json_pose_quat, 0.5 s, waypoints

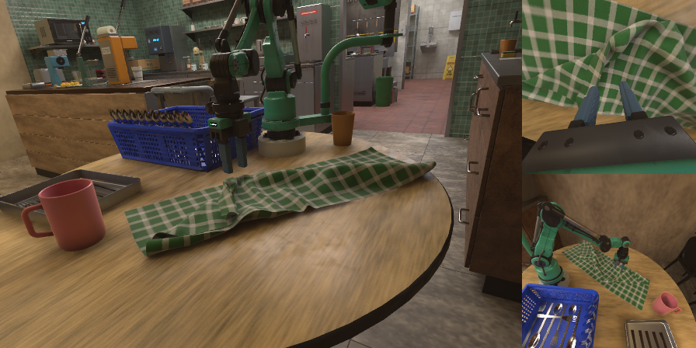R 310 -183 86, 0 0 -100, -58 81 0, 28. Camera 868 -243 278, -91 18 -36, 22 97 -8
{"arm": {"position": [0.310, -0.183, 0.086], "rotation": [0.002, 0.305, -0.952, 0.000], "gripper": 0.028}}

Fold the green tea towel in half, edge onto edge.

{"arm": {"position": [0.365, -0.214, 0.076], "rotation": [0.000, 0.027, -1.000, 0.002], "gripper": 0.029}}
